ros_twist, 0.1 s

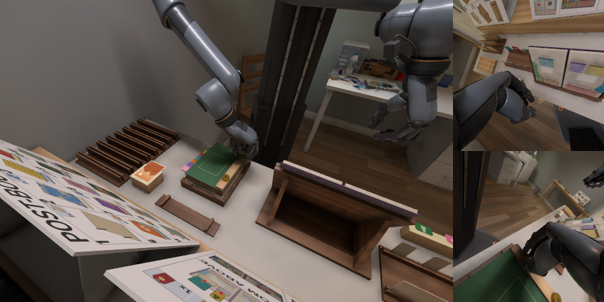R 177 -205 84, -1 0 -100, 22 97 0, 12, tips 15 32 123, 25 61 124, 6 60 124, -13 42 60. L 307 85 271, -44 -8 -90, -83 -34 44, 10, tips 17 -33 124, 25 -60 124, 6 -61 125, -14 -61 121. Base. Camera 676 -337 513, -76 12 -64, 9 99 8

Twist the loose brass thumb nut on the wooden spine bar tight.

right_twist: {linear: {x: 0.003, y: 0.004, z: 0.002}, angular: {x: -0.07, y: 0.03, z: -1.54}}
right_gripper: {position: 0.000}
right_thumb: {thumb_x: 0.000, thumb_y: 0.000, thumb_z: 0.000}
right_index: {index_x: 0.000, index_y: 0.000, index_z: 0.000}
right_middle: {middle_x: 0.000, middle_y: 0.000, middle_z: 0.000}
right_ring: {ring_x: 0.000, ring_y: 0.000, ring_z: 0.000}
left_twist: {linear: {x: 0.000, y: 0.000, z: 0.000}, angular: {x: 0.00, y: 0.00, z: 0.00}}
left_gripper: {position: 0.011}
left_thumb: {thumb_x: 0.000, thumb_y: 0.000, thumb_z: 0.000}
left_index: {index_x: 0.000, index_y: 0.000, index_z: 0.000}
left_middle: {middle_x: 0.000, middle_y: 0.000, middle_z: 0.000}
left_ring: {ring_x: 0.000, ring_y: 0.000, ring_z: 0.000}
cmd_vel: {linear: {x: 0.000, y: 0.000}, angular: {z: 0.00}}
